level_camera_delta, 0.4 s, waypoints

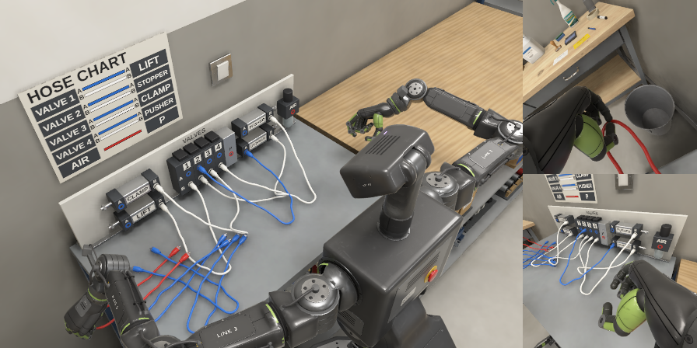R 271 963 1126, -36 74 -56, -85 -1 53, 14, tips 17 27 107, 17 68 108, 7 43 74, -10 41 66, -22 39 59. L -480 1096 584, -6 100 8, 76 -1 65, 0, tips 17 -37 107, 19 -53 108, 6 -43 68, -10 -41 60, -21 -40 55. Base. Camera 1147, -3 70 72, 100 4 0

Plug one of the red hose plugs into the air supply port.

R500500500500500500501t500500500i500501499m500500500r500500500l500500500 L474445463500514501500t501495498i500503498m500500500r500500500l500500500 B500500500
